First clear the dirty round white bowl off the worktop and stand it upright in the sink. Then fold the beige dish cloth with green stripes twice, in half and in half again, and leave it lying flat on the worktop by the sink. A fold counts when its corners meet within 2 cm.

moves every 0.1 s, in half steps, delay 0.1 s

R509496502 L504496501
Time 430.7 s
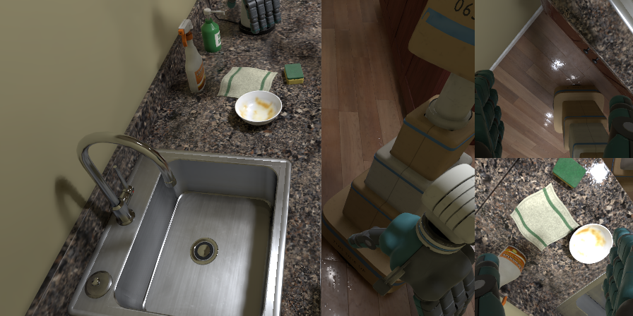C551 R498617499501600500558500419156t500404681i543593684m514593684r486593684l457593684e560562554 L562654299500600500442500581156t500597680i543407683m514407683r486407683l457407683e633613336

R507498501499496501500t500502501i500499500m500499500r500499500l500499500
R507504501499492501500t500505502i500498501m500498501r500498501l500498501
R507510498499486501500t500502500i500501500m500501500r500501500l500501500
R506516497496480502500t500504502i500498501m500498501r500498501l500498501
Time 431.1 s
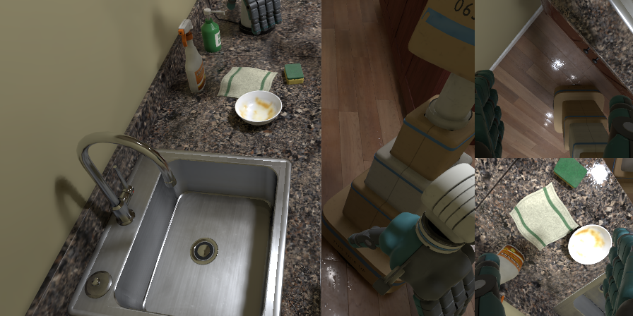C551 R498618498500600500562500421156t500406682i543592684m514592684r486592684l457592684e560563554 L562654299500600500442500581156t500597680i543407683m514407683r486407683l457407683e633613336

R506520497494476503500t500500498i500498499m500498499r500498499l500498499
R507524498494472503500t500502499i500495500m500495500r500495500l500495500
R508524497494468503500i500497499m500497499r500497499l500497499
R507522495494468503500t500503499i500496500m500496500r500496500l500496500
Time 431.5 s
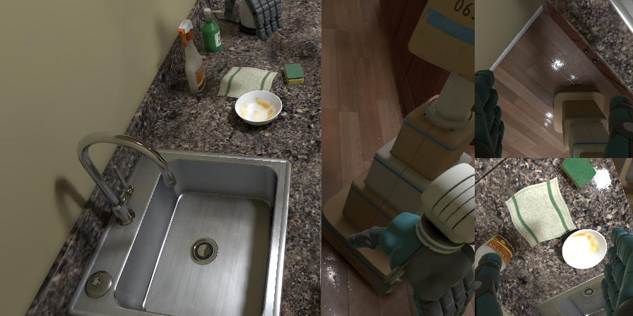C551 R498625497499600495578498438153t500409681i543588684m514588684r486588684l457588684e561564555 L563654299500600500442500581156t500597680i543407683m514407683r486407683l457407683e633613336

R507522493494468503500t500508499i500496500m500496500r500496500l500496500
R507522493496468504500t500504499i500495500m500495500r500495500l500495500 L503498500
R508524494495468506500t500507500i500491500m500491500r500491500l500491500
R513526495495468506500t500504500i500496500m500496500r500496500l500496500
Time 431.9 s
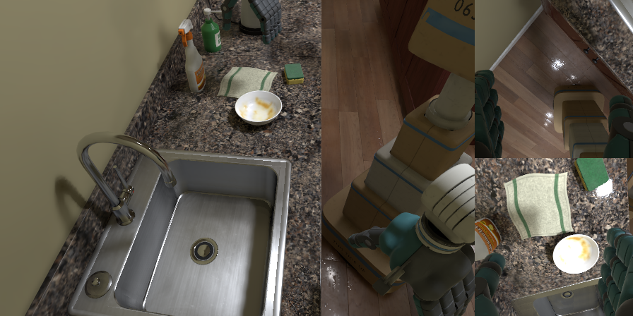C551 R498630495499600492590498456143t500414681i543583684m514583684r486583684l457583684e561567556 L562654299500600500442500581156t500597680i543407683m514407683r486407683l457407683e633613336

R514526494495468506500t500504500i500493500m500493500r500493500l500493500
R511524494495470506500t500504499
R511524494495470506500t500509499i500491499m500491499r500491499l500491499
R510524495495468506500t500503501i500501500m500501500r500501500l500501500
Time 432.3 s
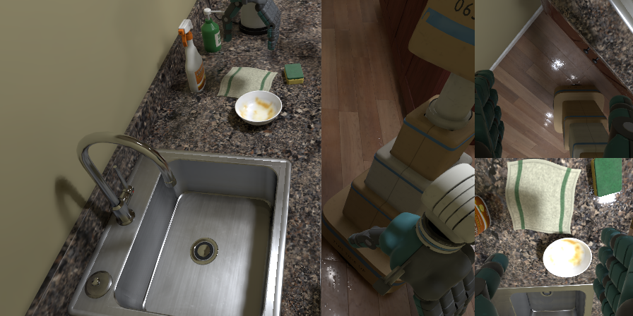C551 R499637493497599488598500479130t500420681i543575684m514575684r486575684l457575684e563568557 L562654299500600500442500581156t500597680i543407683m514407683r486407683l457407683e632613336

R510522495495468506500t500510501i500497500m500497500r500497500l500497500
R511522497495470506500t500503500i500497500m500497500r500497500l500497500
R510520495493470507500t500508500i500489500m500489500r500489500l500489500
R510520495495470509500t500500499i500500499m500500499r500500499l500500499
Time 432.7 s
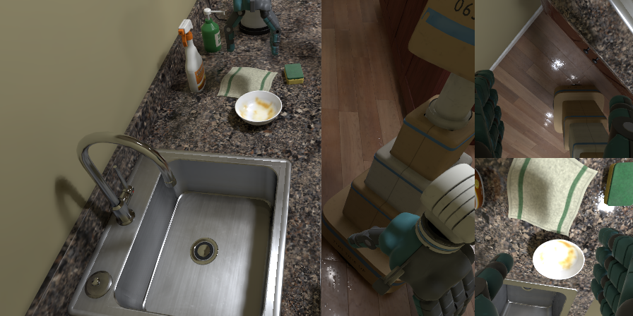C551 R500643491496598483600504503119t500427681i543571684m514571684r486571684l457571684e564571558 L562654299500600500442500581156t500597680i543407683m514407683r486407683l457407683e632613336

R510520495495468509500t500507500i500498500m500498500r500498500l500498500
R511520494495468509500t500502500i500497500m500497500r500497500l500497500
R513520495495470509500t500508499i500490500m500490500r500490500l500490500
R514518497496470510500t500510500i500488500m500488500r500488500l500488500
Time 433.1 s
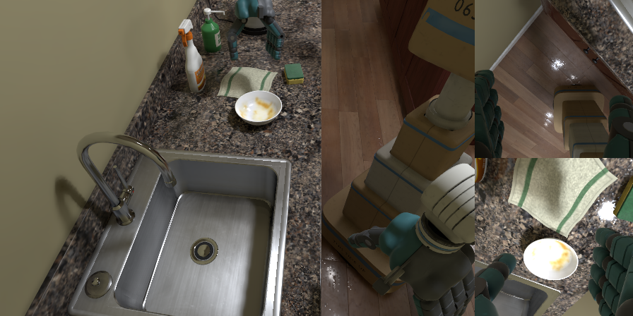C551 R501648489495597478596511527110t500431681i543567684m514567684r486567684l457567684e566573560 L562654299500600500442500581156t500597680i543407683m514407683r486407683l457407683e632613336

R515518498496470510500t500511500i500488500m500488500r500488500l500488500
R514518497496470510500t500502500i500499500m500499500r500499500l500499500
R513518498495470512500t500508500i500497500m500497500r500497500l500497500
R513518498495470512500t500502500i500497500m500497500r500497500l500497500
